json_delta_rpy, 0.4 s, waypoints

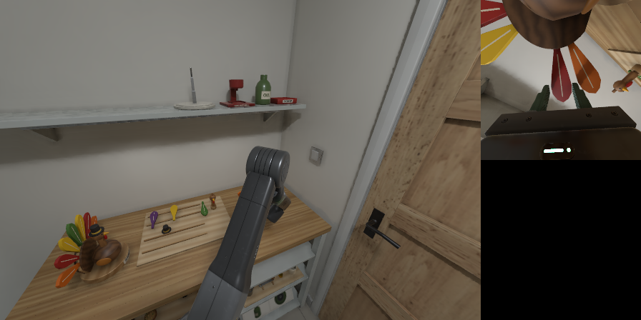R 611 -371 1036, 100 7 0, -5 74 -68, 45. Base. Camera -83 -37 1569, 84 -34 -42, -37 -93 0

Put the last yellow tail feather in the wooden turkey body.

{"arm": {"position": {"x": -25.9, "y": 39.0, "z": 4.6}, "rotation": {"roll": -7.4, "pitch": 2.1, "yaw": 9.2}}, "base": {"forward": 0.1, "left": 0.2, "turn_left": 0.0}}
